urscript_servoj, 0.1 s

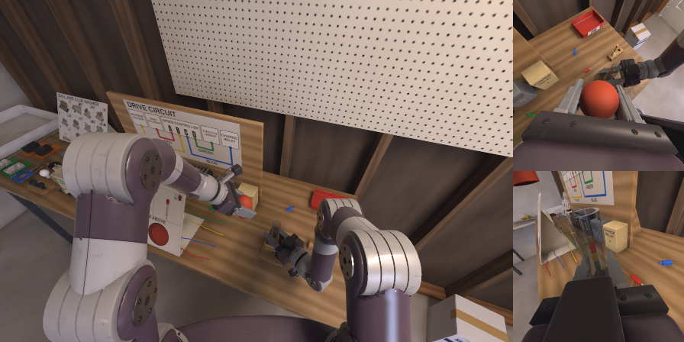R joints 0 45 65 83 -38 -92 -8, 455 -54 145, 78 61 -15, 62 -79 0, 33. L joints -4 18 17 113 73 39 51, 452 30 307, 22 -61 -76, -94 -33 0, 55. Torso joints 803. Base. Camera 25 1 882, 72 0 -70, 0 -100 0
servoj([0.0078, 0.7866, 1.1355, 1.4565, -0.6666, -1.6089, -0.1479]) # right
rq_move(167) # right
servoj([-0.0666, 0.3142, 0.2912, 1.9718, 1.2711, 0.6768, 0.8948]) # left
rq_move(105) # left
set_torso([0.803])
set_base([0.000, 0.000, 0.0000])

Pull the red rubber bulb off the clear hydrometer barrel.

rq_move(255) # right
servoj([-0.0545, 0.3152, 0.2875, 1.9708, 1.2543, 0.6809, 0.9005]) # left
rq_move(131) # left
set_base([0.000, 0.000, 0.0002])
